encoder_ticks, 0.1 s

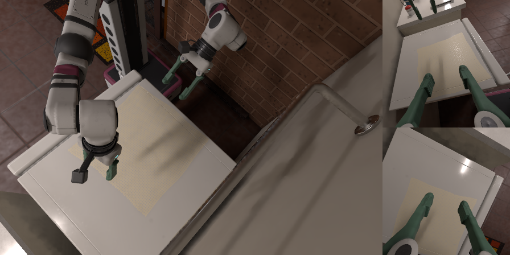R joints 68 62 37 -162 107 -136, 511 -559 1045, 5 -31 -95, -98 -18 0, 55. L joints 80 -15 38 -130 79 -52, 482 -255 1046, -2 -76 -65, -100 2 0, 55. Torso joints 700. Camera 695 -533 1669, -14 33 -93, 72 68 13
2818,2755,2474,203,3271,500,55,2957,1873,2482,563,2952,1457,55,700

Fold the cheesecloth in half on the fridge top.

2828,2757,2474,198,3278,496,55,2965,1876,2484,568,2958,1464,55,675
